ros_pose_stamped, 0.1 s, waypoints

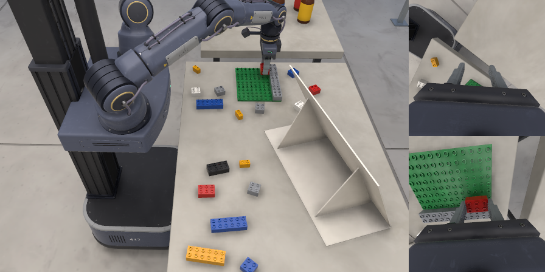R 530 193 41, 0 0 -100, -1 100 0, 46. L 366 336 122, 0 0 -100, 82 57 0, 55. Base. Camera 328 -894 851, -2 67 -75, 100 3 0
right_pose: {position: {x: 0.5297, y: 0.1925, z: 0.0409}, orientation: {x: -0.004, y: 1.000, z: 0.000, w: 0.001}}
right_gripper: {position: 0.0464}
left_pose: {position: {x: 0.3663, y: 0.3355, z: 0.1223}, orientation: {x: 0.463, y: 0.886, z: -0.001, w: 0.002}}
left_gripper: {position: 0.0554}
base: {forward: 0.0000, left: 0.0000, turn_left: 0.000}

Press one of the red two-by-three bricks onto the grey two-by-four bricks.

right_pose: {position: {x: 0.5312, y: 0.1907, z: 0.0351}, orientation: {x: -0.002, y: 1.000, z: 0.003, w: 0.002}}
right_gripper: {position: 0.0364}
left_pose: {position: {x: 0.3663, y: 0.3350, z: 0.1225}, orientation: {x: 0.463, y: 0.886, z: 0.000, w: 0.001}}
base: {forward: 0.0002, left: 0.0007, turn_left: 0.000}
